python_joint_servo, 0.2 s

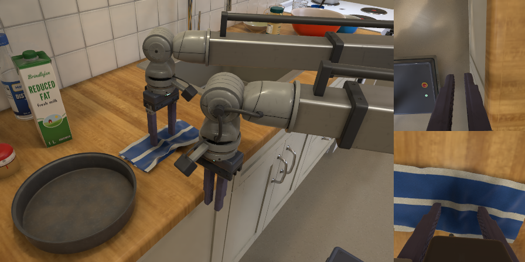R joints -36 219 220 0 -89 35, 731 327 938, 1 1 -100, 1 -100 -1, 52. L joints 28 60 50 0 -90 -116, 501 410 938, 0 0 -100, 100 4 0, 14. Torso joints 687. Camera 282 734 1398, 51 -62 -59, -76 -65 3
right.servo_j([-0.629, 0.219, 0.220, 0.002, -1.559, 0.615])
right.gripper.move(0.052)
left.servo_j([0.489, 0.060, 0.050, 0.004, -1.569, -2.017])
left.gripper.move(0.014)
torso.move(0.687)

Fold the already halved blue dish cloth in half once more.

torso.move(0.682)
